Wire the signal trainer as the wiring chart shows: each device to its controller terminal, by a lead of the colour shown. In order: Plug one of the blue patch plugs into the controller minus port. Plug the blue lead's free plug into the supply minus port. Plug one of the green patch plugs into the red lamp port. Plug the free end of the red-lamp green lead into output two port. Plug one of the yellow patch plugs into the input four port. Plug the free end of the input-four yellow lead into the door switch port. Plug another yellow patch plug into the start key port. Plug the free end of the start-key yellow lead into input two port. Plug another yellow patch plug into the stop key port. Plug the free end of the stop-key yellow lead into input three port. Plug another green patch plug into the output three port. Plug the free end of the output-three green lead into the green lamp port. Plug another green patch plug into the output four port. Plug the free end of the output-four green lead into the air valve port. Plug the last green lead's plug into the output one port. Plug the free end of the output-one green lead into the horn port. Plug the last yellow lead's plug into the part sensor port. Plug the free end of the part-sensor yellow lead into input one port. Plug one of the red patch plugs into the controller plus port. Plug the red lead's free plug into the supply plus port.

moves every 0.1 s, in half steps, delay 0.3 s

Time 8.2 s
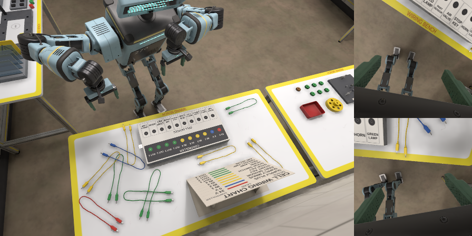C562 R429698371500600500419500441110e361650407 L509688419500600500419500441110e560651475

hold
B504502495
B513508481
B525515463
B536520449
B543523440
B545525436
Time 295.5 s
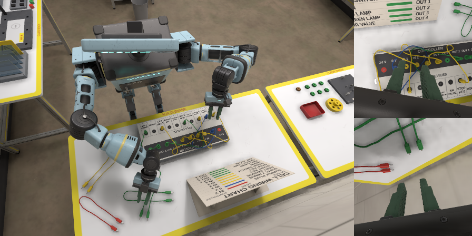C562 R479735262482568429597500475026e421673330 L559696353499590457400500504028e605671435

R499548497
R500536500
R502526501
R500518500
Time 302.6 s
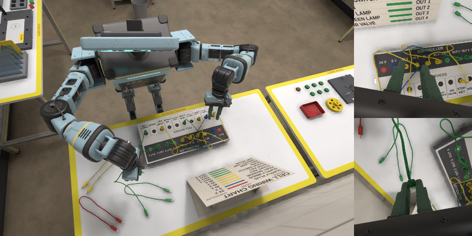C562 R476700291514599496495505600012e403659331 L559697353499590457400500504028e605671435

R495504517497468510500
R497502510498480506500
hold
hold
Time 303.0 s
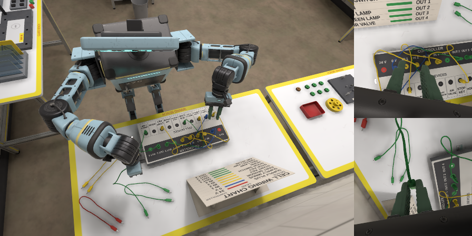C562 R475701295507600496470506595012e403659331 L559696353499590457400500504028e605671435

R498502508498488506500e500508500 Le499510496
R495504515495472509500
R494504519494466511500
R494500519495466509500
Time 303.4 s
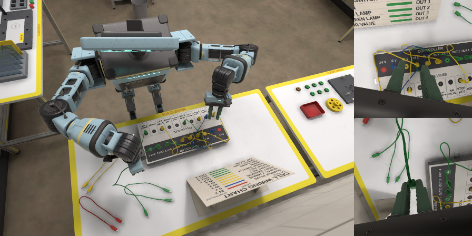C562 R474702296505600496462506592012e403659331 L559696353499590457400500504028e605671435

R494506519495468509500
R495506517495468509500
R497506516495466509500
R497508516494466506500
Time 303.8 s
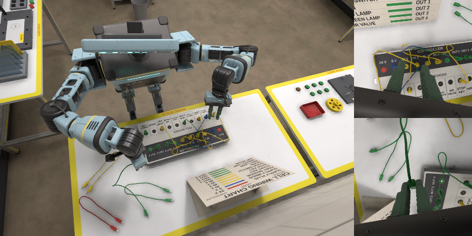C562 R473702300499600492441506581012e403659331 L559696354499590457400500504028e605672434

R499508516492466506500
R499508516491466503500
R501508517491466501500
R501508517491466501500e484496503
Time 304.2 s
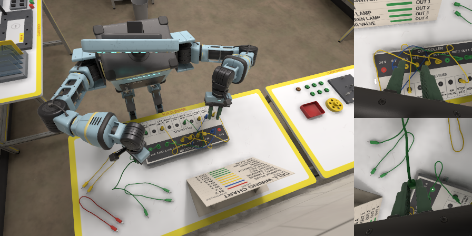C562 R473704304496599487422505563012e401659331 L559696353499590457400500504028e605672434

R501508517491468501500
R503508518491468501500
R505506518490466499500
R505510518490466497500
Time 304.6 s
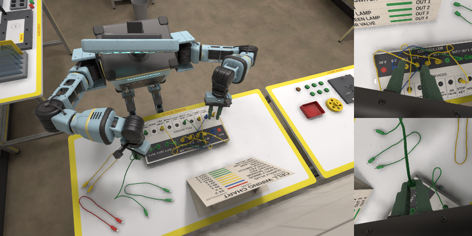C562 R472706307498598479409507540012e398659332 L559696353499590457400500504028e605672434

R505510516490466497500
R505510516490468497500
R507508519490468497500
R507508519489466496500
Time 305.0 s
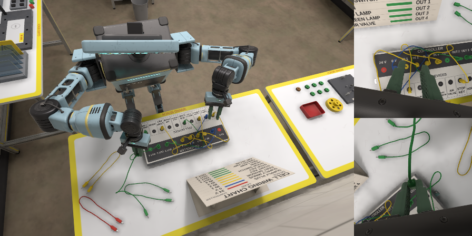C562 R473708311505596472402509515012e394660332 L559696353499590457400500504028e605672434

R507510517489466496500
R507510517491466495500
R507510519491468495500e478506503
R507510519489468494500
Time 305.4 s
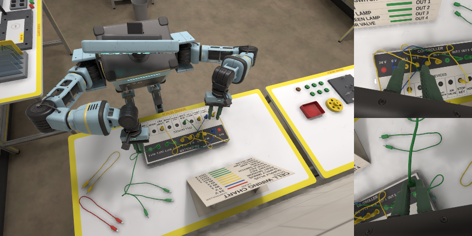C562 R475709315515593467401512489012e390662332 L559696353499590457400500504028e605672434

R507508519489466496500
R508508520490466497500
R508510520491468495500
R507512519489466494500
